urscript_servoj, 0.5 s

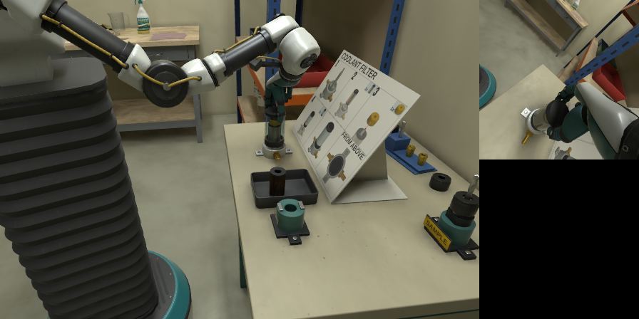R joints 43 12 69 47 -103 -71, 563 -226 132, 0 0 -100, 20 98 0, 54, tips 14 11 125, 25 80 126, 6 80 126, -10 40 66, -22 39 60. Torso joints 461. Base. Camera 109 -951 491, 36 78 -52, 90 -43 -2
servoj([0.7533, 0.2119, 1.1987, 0.8285, -1.8052, -1.2408])
rq_move(113)
set_thumb([0.014, 0.011, 0.125])
set_index([0.025, 0.080, 0.126])
set_middle([0.006, 0.080, 0.126])
set_ring([-0.010, 0.040, 0.066])
set_little([-0.022, 0.039, 0.060])
set_torso([0.461])
set_base([0.000, 0.000, 0.0000])

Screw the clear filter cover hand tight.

servoj([0.4583, 0.0745, 1.6396, 0.2451, -1.4730, -0.2484])
rq_move(160)
set_thumb([0.018, 0.040, 0.119])
set_index([0.023, 0.064, 0.123])
set_middle([0.006, 0.065, 0.122])
set_ring([-0.010, 0.040, 0.061])
set_little([-0.020, 0.039, 0.055])
set_base([0.000, 0.000, -0.0003])
